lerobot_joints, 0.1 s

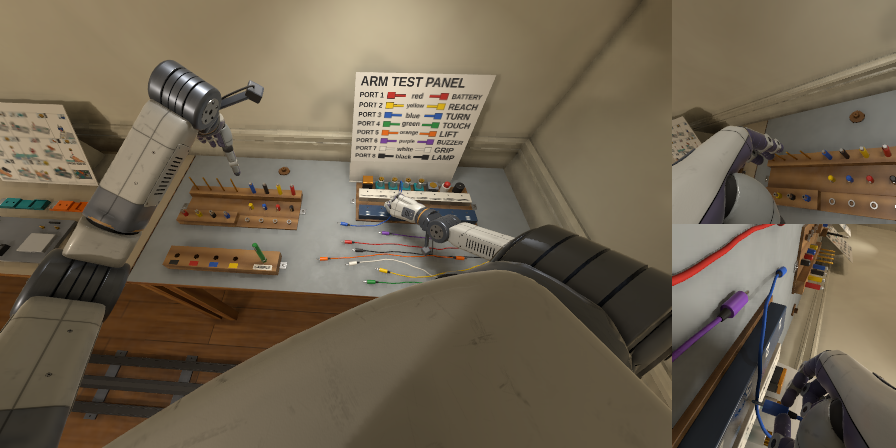R joints -22 53 -11 91 65 10 -85, 475 -476 70, 73 -50 -47, 58 82 3, 1, tips 18 36 106, 19 58 108, 7 45 62, -10 42 56, -22 41 51. L joints 64 7 -53 88 25 -99 53, 625 -13 355, 0 0 -100, -100 0 0, 96, tips 15 12 123, 21 -106 124, 4 -106 125, -13 -107 122, -28 -104 102. Torso joints 844. Base. Camera 112 -32 742, 48 -25 -84, -46 -89 0
{"right_j1.pos": -22.2, "right_j2.pos": 53.3, "right_j3.pos": -11.5, "right_j4.pos": 90.9, "right_j5.pos": 65.2, "right_j6.pos": 10.3, "right_j7.pos": -85.3, "right_grip.pos": 1, "right_thumb_x.pos": 17.7, "right_thumb_y.pos": 35.7, "right_thumb_z.pos": 106.0, "right_index_x.pos": 18.6, "right_index_y.pos": 58.4, "right_index_z.pos": 108.0, "right_middle_x.pos": 6.6, "right_middle_y.pos": 45.2, "right_middle_z.pos": 62.5, "right_ring_x.pos": -10.5, "right_ring_y.pos": 41.9, "right_ring_z.pos": 56.1, "right_little_x.pos": -21.8, "right_little_y.pos": 41.5, "right_little_z.pos": 51.1, "left_j1.pos": 63.6, "left_j2.pos": 6.9, "left_j3.pos": -52.7, "left_j4.pos": 88.0, "left_j5.pos": 25.3, "left_j6.pos": -99.0, "left_j7.pos": 52.6, "left_grip.pos": 100, "left_thumb_x.pos": 15.0, "left_thumb_y.pos": 12.0, "left_thumb_z.pos": 123.1, "left_index_x.pos": 21.1, "left_index_y.pos": -105.6, "left_index_z.pos": 124.2, "left_middle_x.pos": 4.0, "left_middle_y.pos": -106.2, "left_middle_z.pos": 125.3, "left_ring_x.pos": -12.6, "left_ring_y.pos": -106.9, "left_ring_z.pos": 121.5, "left_little_x.pos": -28.1, "left_little_y.pos": -104.4, "left_little_z.pos": 102.2, "t1.pos": 844.1, "forward.pos": 0.0, "left.pos": 0.0, "turn_left.pos": 0.0}

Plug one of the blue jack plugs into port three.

{"right_j1.pos": -21.4, "right_j2.pos": 53.4, "right_j3.pos": -12.8, "right_j4.pos": 90.0, "right_j5.pos": 64.7, "right_j6.pos": 11.1, "right_j7.pos": -84.5, "right_grip.pos": 0, "right_thumb_x.pos": 17.9, "right_thumb_y.pos": 40.4, "right_thumb_z.pos": 103.6, "right_index_x.pos": 19.5, "right_index_y.pos": 52.9, "right_index_z.pos": 105.2, "right_middle_x.pos": 6.6, "right_middle_y.pos": 44.8, "right_middle_z.pos": 62.8, "right_ring_x.pos": -10.0, "right_ring_y.pos": 41.4, "right_ring_z.pos": 56.5, "right_little_x.pos": -21.4, "right_little_y.pos": 41.5, "right_little_z.pos": 51.1, "left_j1.pos": 63.6, "left_j2.pos": 6.9, "left_j3.pos": -52.7, "left_j4.pos": 88.0, "left_j5.pos": 25.3, "left_j6.pos": -98.9, "left_j7.pos": 52.6, "left_grip.pos": 100, "left_thumb_x.pos": 15.0, "left_thumb_y.pos": 12.0, "left_thumb_z.pos": 123.1, "left_index_x.pos": 21.1, "left_index_y.pos": -105.6, "left_index_z.pos": 124.2, "left_middle_x.pos": 4.0, "left_middle_y.pos": -106.2, "left_middle_z.pos": 125.3, "left_ring_x.pos": -12.6, "left_ring_y.pos": -106.9, "left_ring_z.pos": 121.5, "left_little_x.pos": -28.1, "left_little_y.pos": -104.4, "left_little_z.pos": 102.2, "t1.pos": 844.1, "forward.pos": 0.0, "left.pos": -0.1, "turn_left.pos": 0.0}
